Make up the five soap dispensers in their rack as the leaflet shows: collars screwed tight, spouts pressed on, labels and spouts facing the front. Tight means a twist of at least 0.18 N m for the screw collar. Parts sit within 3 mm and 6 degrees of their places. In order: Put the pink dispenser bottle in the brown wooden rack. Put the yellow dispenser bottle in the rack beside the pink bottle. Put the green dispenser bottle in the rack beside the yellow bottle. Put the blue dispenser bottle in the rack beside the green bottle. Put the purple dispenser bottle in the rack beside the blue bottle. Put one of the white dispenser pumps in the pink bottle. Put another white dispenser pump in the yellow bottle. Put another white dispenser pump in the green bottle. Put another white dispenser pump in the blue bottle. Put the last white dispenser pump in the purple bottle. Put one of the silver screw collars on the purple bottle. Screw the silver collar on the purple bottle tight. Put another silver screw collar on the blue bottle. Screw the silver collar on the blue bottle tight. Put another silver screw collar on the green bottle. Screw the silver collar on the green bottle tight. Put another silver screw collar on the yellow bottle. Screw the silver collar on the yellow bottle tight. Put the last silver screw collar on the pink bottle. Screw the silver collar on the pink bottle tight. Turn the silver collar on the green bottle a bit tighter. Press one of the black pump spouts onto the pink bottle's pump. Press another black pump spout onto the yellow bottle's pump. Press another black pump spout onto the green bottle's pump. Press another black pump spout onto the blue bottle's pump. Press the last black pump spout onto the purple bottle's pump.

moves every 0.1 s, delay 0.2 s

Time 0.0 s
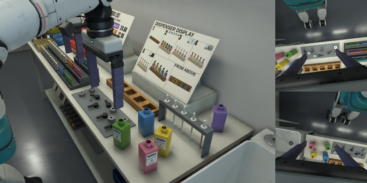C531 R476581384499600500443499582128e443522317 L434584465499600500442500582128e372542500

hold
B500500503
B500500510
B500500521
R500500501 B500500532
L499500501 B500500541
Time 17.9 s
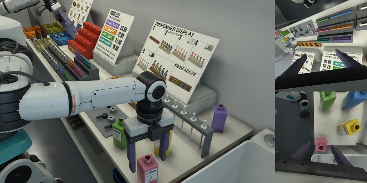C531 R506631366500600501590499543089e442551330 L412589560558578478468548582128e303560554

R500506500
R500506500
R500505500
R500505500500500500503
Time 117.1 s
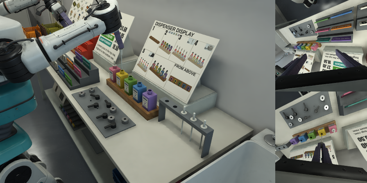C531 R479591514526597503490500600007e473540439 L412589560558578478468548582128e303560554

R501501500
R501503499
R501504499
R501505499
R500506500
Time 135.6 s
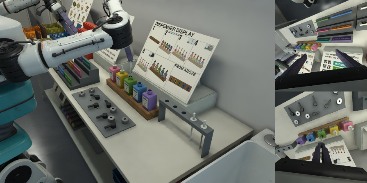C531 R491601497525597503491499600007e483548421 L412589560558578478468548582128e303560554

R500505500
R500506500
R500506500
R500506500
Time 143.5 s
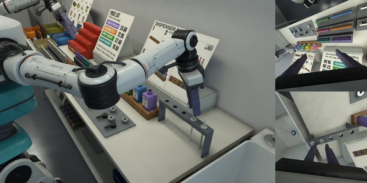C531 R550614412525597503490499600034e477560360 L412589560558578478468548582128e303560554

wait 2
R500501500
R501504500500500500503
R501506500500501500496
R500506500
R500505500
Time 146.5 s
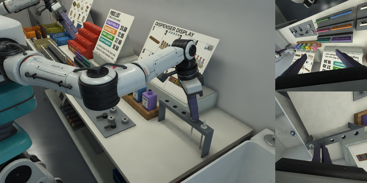C531 R551620412526597503491499600007e477561360 L412589560558578478468548582128e303560554

R499470500
R499465500
R500462501
R500461501
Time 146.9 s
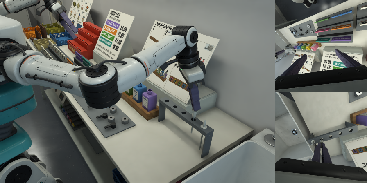C531 R551607412526597503491499600007e478560361 L412589560558578478468548582128e303560554

R499461502
R497463506e505486513
R490475516
R482487526
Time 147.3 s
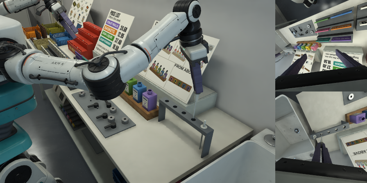C531 R550590413525597503491499600007e480555366 L412589560558578478467548582128e303560554

R477496531
R476500532
R476500533
R476500533500499501500
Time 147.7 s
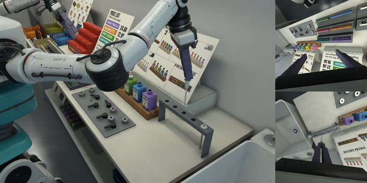C531 R541586426526596503491500600007e481553370 L412589560558578478468548582128e304560554

R476501533
R476501533
R477500533
R477500533e504492518
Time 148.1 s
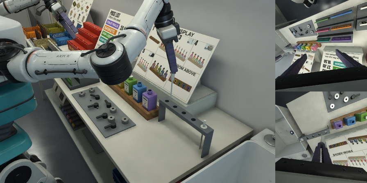C531 R530587441526597502490500600007e484552376 L412589560558578478467548582128e304560554

R476500532
R476500532
R476500532
R476500532
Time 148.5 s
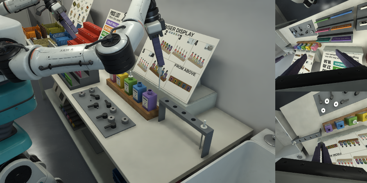C531 R519586456526597503490500600007e486549386 L412589560558578478468548582128e303560554

R477500532
R478500532
R479500531
R480501529
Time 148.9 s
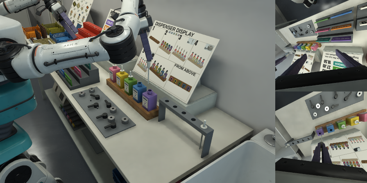C531 R509586470525597502491500600007e486547397 L412589560558578478467548582128e303560554

R485505521
R490509513e499499508
R495510506
R499508502
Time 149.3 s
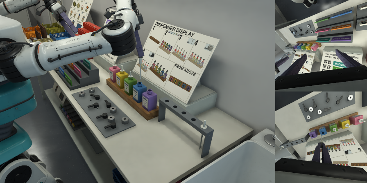C531 R502589480525597502491500600007e486545406 L412589560558578478467548582128e303560554

R500505500
hold
hold
hold
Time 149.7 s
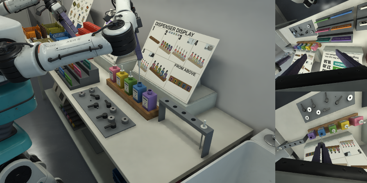C531 R502591480525597503490500600007e486546406 L412589560558578478468548582128e303560554

R502502499
R503504499
R502505500
R500505500
R500505500
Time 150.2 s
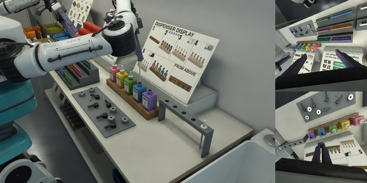C531 R503592480525597503490500600007e486547405 L412589560558578478468548582128e303560554

R500506500
R500506500
R500505500
R500505500
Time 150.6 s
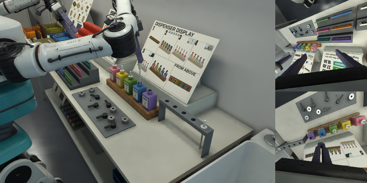C531 R503595480525597503490500600007e486548405 L412589560558578478468548582128e303560554

R500506500
R500506500
R500505500
R500505500
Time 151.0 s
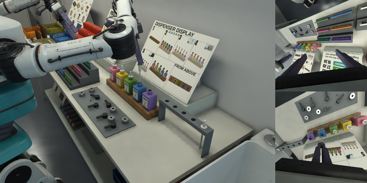C531 R503597480525597503490500600007e487549405 L412589560558578478468548582128e303560554

R500506500
R500506500
R500506500
R500505500
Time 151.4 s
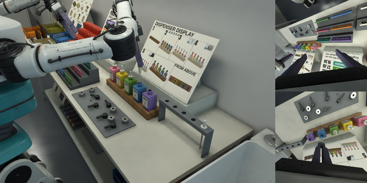C531 R503600480525597503490500600007e487550404 L412589560558578478468548582128e303560554

R500505500
R500505500
R500506500
R500506500
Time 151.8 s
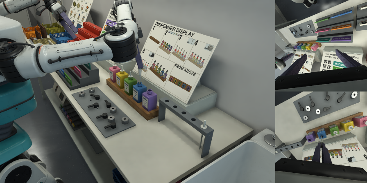C531 R503602480525597503490500600007e487551404 L412589560558578478468548582128e303560554

R500505500
R500505500
R500505500
R500506500
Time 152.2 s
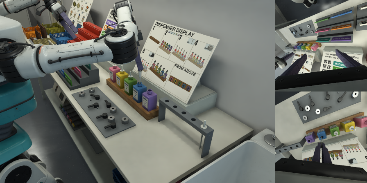C531 R503605480525597503490500600007e487552404 L412589560558578478468548582128e303560554

R500506500
R500506500
R500505500
R500505500
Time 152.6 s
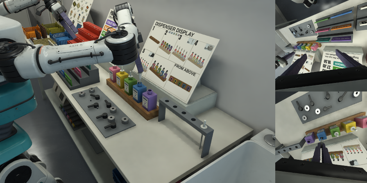C531 R503607480525597503490500600007e487553404 L412589560558578478468548582128e303560554

R500506500
R500506500
R500505500
R500505500
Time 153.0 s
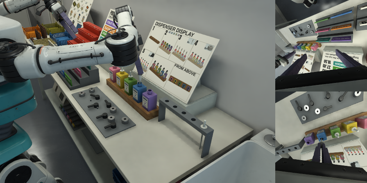C531 R503610480525597503490500600007e487554403 L412589560558578478468548582128e303560554

R499506500
R499506500
R500505500
R500505500501500500500
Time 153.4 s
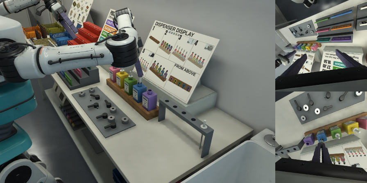C531 R502613480525597503490500600007e488555403 L412589560558578478468548582128e303560554

R500505500
R500505500
R500506500
R500506500
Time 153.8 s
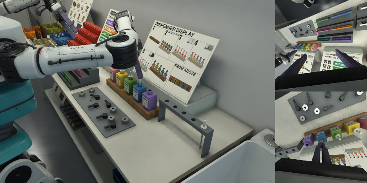C531 R502615480525597504490499600007e488556403 L412589560558578478468548582128e303560554

R500506500
R500505500
R500505500
R501506500
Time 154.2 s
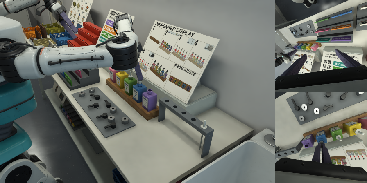C531 R502617480525597504490499600007e488557403 L412589560558578478468548582128e303560554

R501506500
R500504500
R500502500
R500502500
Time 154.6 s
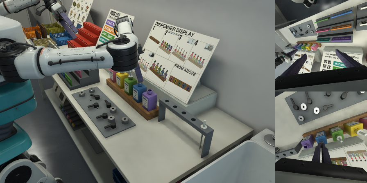C531 R503620480525597504490499600007e488558402 L412589560558578478468548582128e303560554

hold
R500501500
R500501500
R500502500
hold
R500502500
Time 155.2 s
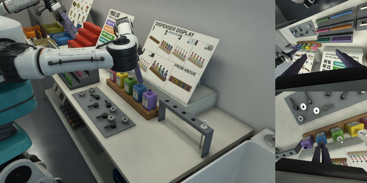C531 R502620480525597504490499600007e488558402 L411589560558578478468548582128e303560554

hold
hold
R500500500
hold
hold
hold
R500500500500500500519
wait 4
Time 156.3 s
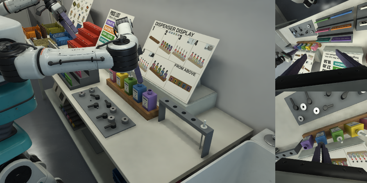C531 R502620480525597504490499600025e488558402 L412589560558578478468548582128e303560554

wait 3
R501494500
R501486499
R503478496
R506474491500500500504
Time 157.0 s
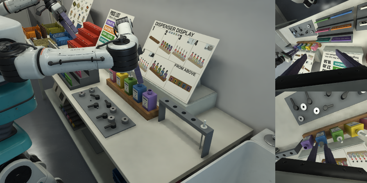C531 R503618480525597504490499600026e488557402 L412589560558578478468548582128e303560554

R514483480
R521495470
R525501466
R525501466
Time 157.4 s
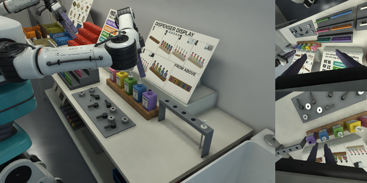C531 R507610473526597504490499600026e487556394 L411589560558578477468548582128e303560554

R524501466499500500500
R524500465
R525501465
R525501465
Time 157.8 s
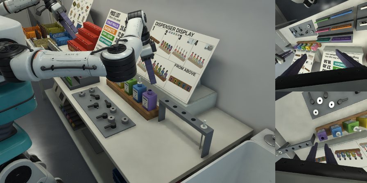C531 R518610458525597503490499599030e486558381 L412589560558578477468548582128e303560554

R524501466
R524501467500500500504
R524500466
R524500465
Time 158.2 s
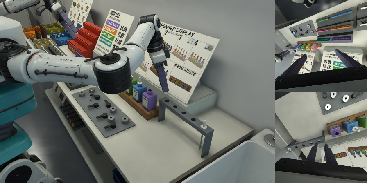C531 R529611442525597503490499599030e482559371 L412589560558578477468548582128e303560554

R524500465
R524501466499500499503
R524500466
R525500465
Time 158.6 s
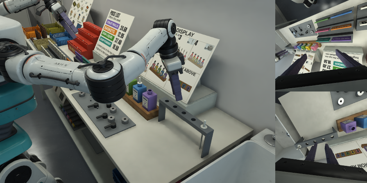C531 R540611427525597504490499599034e479560364 L412589560558578478468548582128e303560554

R525500465
R524501466
R522502470500501500504
R519503474
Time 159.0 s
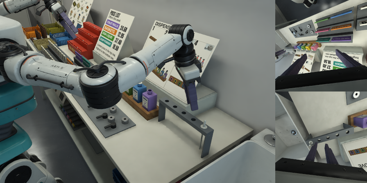C531 R551611411525597503490499599033e478561361 L412589560558578478468548582128e303560554

R512506484
R505508493499500499500
R501506498499500499497
hold
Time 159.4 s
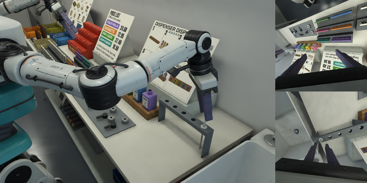C531 R558613402525597503490499600037e477561360 L412589560558578478468548582128e303560554

hold
R500500500500500500507
hold
hold
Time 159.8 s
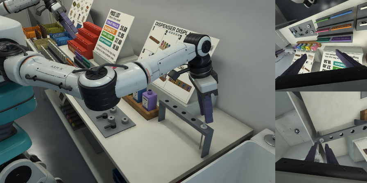C531 R558614402526597503490500600034e477561360 L412589560558578478468548582128e303560554

hold
R500502501
R500505501500500500503
R499506500500500500496
R499506500
R500505500
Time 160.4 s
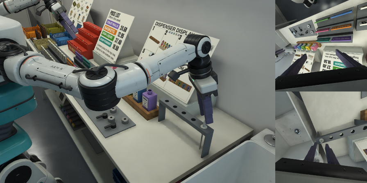C531 R558616402525597503490500600037e477562360 L412589560558578478468548582128e303560554

R500505500
R500506500500500500490
R500506500
R500506500
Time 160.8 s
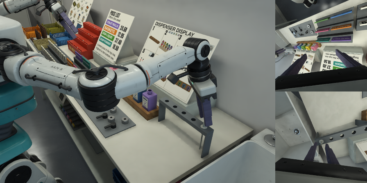C531 R558618402525597503490500600037e477562360 L412589560558578478468548582128e303560554

R499505500
R499505500
R500505500
R500504500
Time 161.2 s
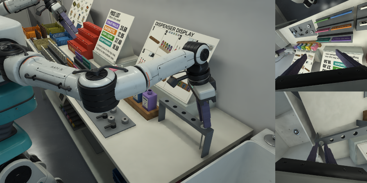C531 R557621402526597503490500600027e477562359 L412589560558578478468548582128e303560554

R500502500
hold
hold
R500500500501500501473
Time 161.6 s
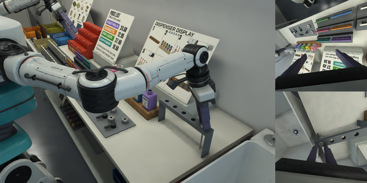C531 R557622402526597503490500600027e477562359 L412589560558578478468548582128e303560554

hold
R500500500500500500500
hold
hold
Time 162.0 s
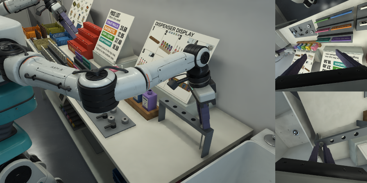C531 R557622402525597504490499600007e477562359 L412589560558578478468548582128e303560554

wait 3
R500496500
R500491500
R500484501
R499479501
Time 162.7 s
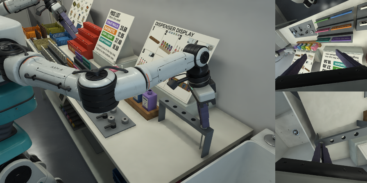C531 R557621402525597503490499600007e477562359 L412589560558578478468548582128e303560554

R500472500
R501467500e502492506
R500464500e504490508
R500463500
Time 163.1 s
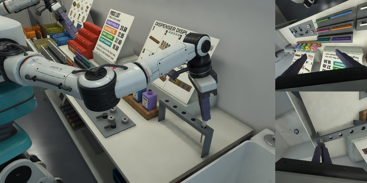C531 R557610402525597504490499600007e478560361 L412589560558578478468548582128e303560554

R500464500
R499465502
R492472510
R485481520
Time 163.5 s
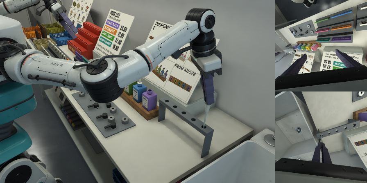C531 R557594402525597504490499600007e480556365 L412589560558578478468548582128e303560554

R481491526
R480498529
R479500530
R478500531
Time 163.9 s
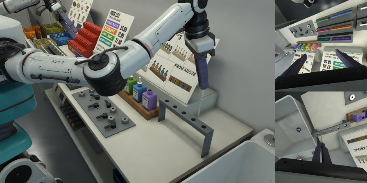C531 R550586411526597503490500600007e480555367 L412589560558578478467548582128e303560554

R478500531e502496506
R478500530e502495507
R478500530
R478501530
